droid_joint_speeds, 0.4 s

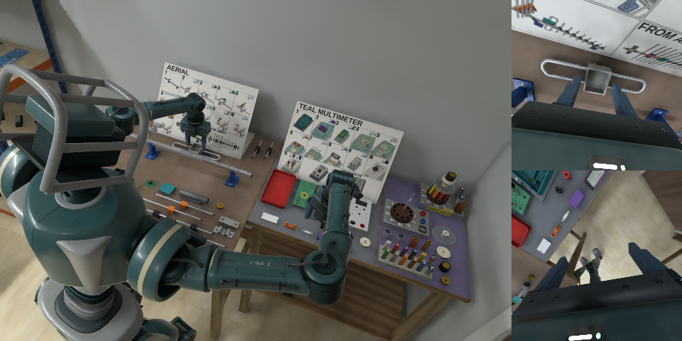R joints 119 68 -123 89 101 -86 40, 459 -440 182, 0 0 -100, -39 -92 0, 110. L joints 82 9 -96 27 93 -80 32, 643 181 52, 0 0 -100, 23 -97 0, 56. Torso joints 431. Base. Camera -242 -517 1056, 64 30 -71, 52 -85 11

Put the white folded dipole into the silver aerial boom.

[0.00, 0.00, 0.00, 0.00, 0.00, 0.00, 0.00, 0.00, -0.08, -0.06, 0.01, -0.13, -0.03, 0.07, -0.07, 0.49, 0.000, 0.000, 0.000, 0.000]
